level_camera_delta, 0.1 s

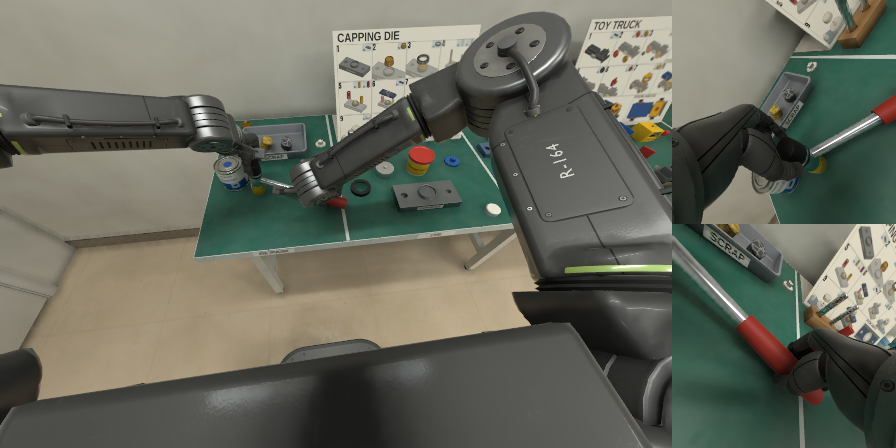R -31 477 380, 0 100 -1, 23 0 97, 0, tips 13 34 103, 19 47 104, 5 46 104, -9 36 47, -18 35 43. L -205 391 429, -13 99 3, -12 2 -99, 22, tips 13 -15 105, 13 -63 106, 5 -36 62, -8 -34 56, -18 -33 50. Base. Camera 491, 0 84 55, 100 0 0

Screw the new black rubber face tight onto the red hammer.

R500499500500500500499t501511496i499494498m500497499r500500500l500500500 L500500500500500500493t500495500i500506500m500500500l501501501 B500500500
